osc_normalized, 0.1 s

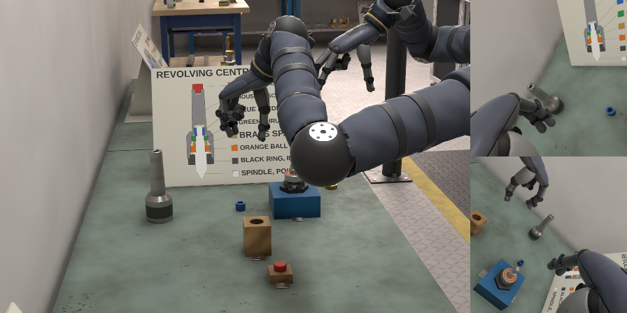R 436 -32 267, 9 3 -100, 79 61 9, 96, tips 15 -12 123, 24 105 124, 6 106 125, -10 40 66, -22 39 60. L 540 220 218, 0 -1 -100, -99 11 0, 53, tips 15 -12 125, 24 -81 126, 6 -81 125, -10 -40 66, -21 -39 60. Base. Camera -118 1423 609, 47 -83 -31, -87 -49 -3

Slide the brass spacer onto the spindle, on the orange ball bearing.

[-0.025, -0.013, -0.005, -0.013, 0.036, -0.023, -1.00, 0.000, 0.000, 0.000, 0.000, 0.000, 0.000, 0.000, 0.000, 0.000, 0.000, 0.000, 0.000, 0.000, 0.000, 0.000, 0.000, 0.000, 0.000, 0.000, 0.000, 0.000, -0.11, 0.000, 0.000, 0.000, 0.000, 0.000, 0.000, 0.000, 0.000, 0.000, 0.000, 0.000, 0.000, 0.000, 0.000, 0.000, 0.000, 0.000, 0.000]
